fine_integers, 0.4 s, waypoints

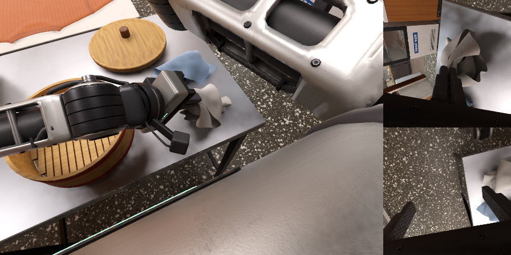R 269 -372 1015, 0 0 -100, 0 100 0, 110. L 311 -130 886, 25 -75 -61, 7 65 -76, 2. Base. Head -25 62. Camera 98 -27 1204, 43 -20 -88, -42 -91 0
26884,-37242,101454,5,-31416,7,11000,31101,-13034,88589,-541,26114,-12194,245,0,0,0,-4348,10817

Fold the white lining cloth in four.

26885,-37237,101451,8,-31415,6,11000,31088,-13470,86434,-542,26116,-12181,548,-26,0,0,-4350,10814
